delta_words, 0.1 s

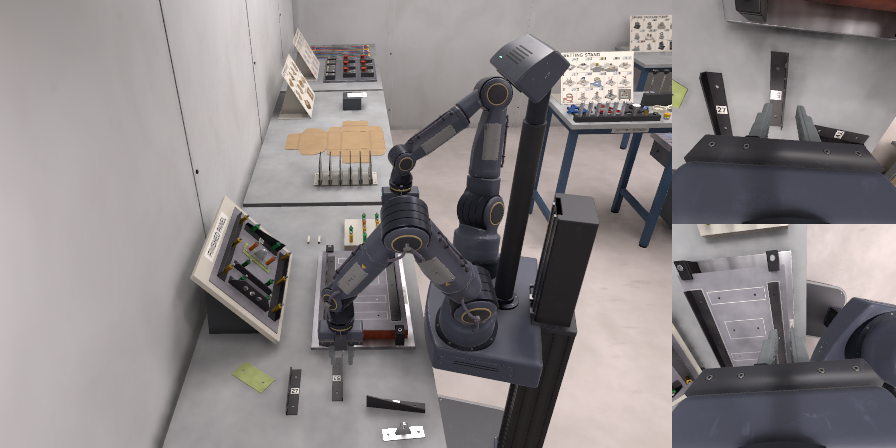R 173 892 1394, 0 100 0, 100 0 -2, 17. L -14 1042 969, 0 100 0, 100 0 -2, 34. Base. Camera 1966, -2 54 84, 100 3 0

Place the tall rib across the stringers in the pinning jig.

R right 0 tipaway 0 L down 3 away 1 B500500500
